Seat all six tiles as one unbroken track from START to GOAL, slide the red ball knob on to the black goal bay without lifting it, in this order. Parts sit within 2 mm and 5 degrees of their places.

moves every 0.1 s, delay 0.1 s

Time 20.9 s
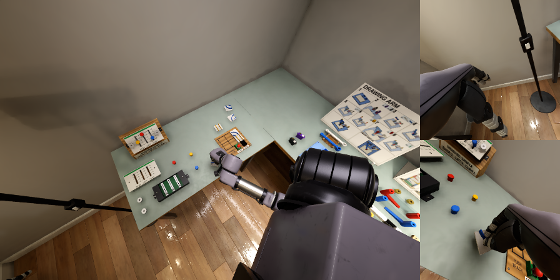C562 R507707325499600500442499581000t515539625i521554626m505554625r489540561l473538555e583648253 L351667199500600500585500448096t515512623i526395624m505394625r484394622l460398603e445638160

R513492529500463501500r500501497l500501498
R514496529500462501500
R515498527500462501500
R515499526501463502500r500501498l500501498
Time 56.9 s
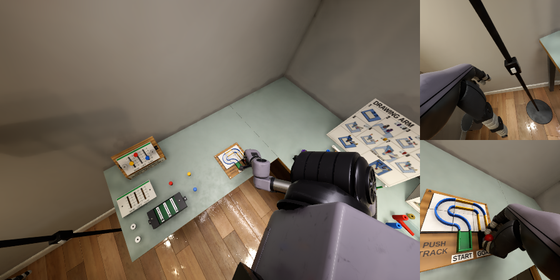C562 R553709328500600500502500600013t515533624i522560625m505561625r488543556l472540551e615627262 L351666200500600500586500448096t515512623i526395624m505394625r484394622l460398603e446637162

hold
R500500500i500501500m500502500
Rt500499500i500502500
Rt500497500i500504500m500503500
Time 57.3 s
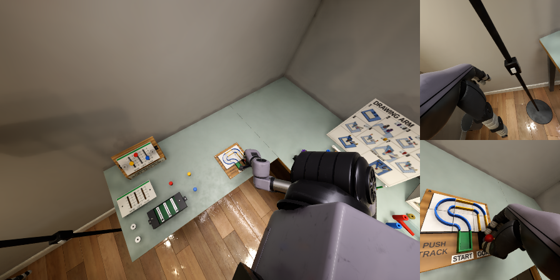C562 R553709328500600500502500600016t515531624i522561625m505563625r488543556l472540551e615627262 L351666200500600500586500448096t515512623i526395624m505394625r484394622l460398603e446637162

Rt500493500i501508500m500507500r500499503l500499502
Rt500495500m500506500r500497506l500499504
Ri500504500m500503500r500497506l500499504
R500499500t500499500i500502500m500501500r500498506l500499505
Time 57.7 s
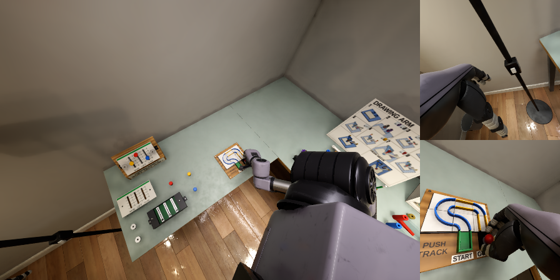C562 R553709328500600500502500600029t515525624i522569625m505569625r488541560l473539554e615627262 L351666200500600500586500448096t515512623i526395624m505394625r484394622l460398603e446637162

R500492500t500498500i500502500m500502500r500499505l500499504
R500483500t500497500l500499504
R500468501t500494500i500505500m500505500r500500502
R499458501t500492500i501508500m500508500
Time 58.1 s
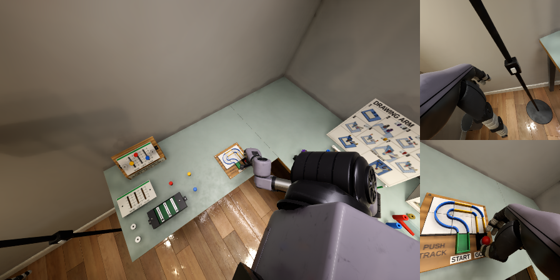C562 R553702329500600500502500600034t515522624i523571625m505572625r489540565l473538559e618623265 L351666200500600500586500448096t515512623i526395624m505394625r484394622l460398603e446637162

R499469501t500491500i501509500m500509500
hold
hold
hold
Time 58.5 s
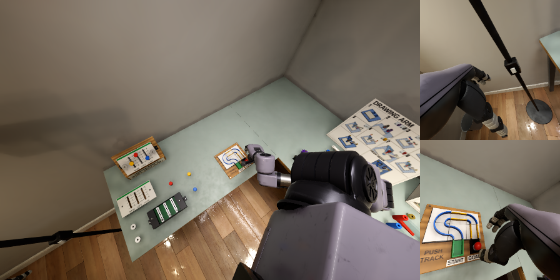C562 R553694329500600500502500600051t515514624i523580625m505580625r489540566l473538559e622619269 L351666200500600500586500448096t515512623i526395624m505394625r484394622l460398603e446637162

hold
hold
hold
hold
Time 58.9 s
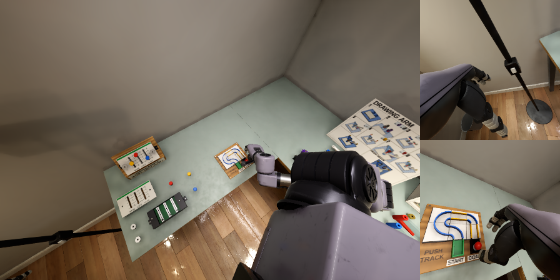C562 R553694329500600500502500600052t515514624i524580625m505580625r489540566l473538559e622619269 L351666200500600500586500448096t515512623i526395624m505394625r484394622l460398603e446637162

hold
hold
hold
hold
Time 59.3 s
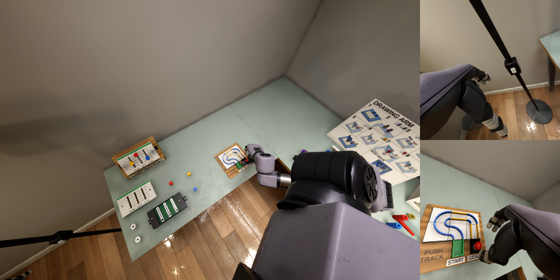C562 R553694329500600500502500600052t515514624i524580625m505580625r489540566l473538559e622619269 L351666200500600500586500448096t515512623i526395624m505394625r484394622l460398603e446637162

done
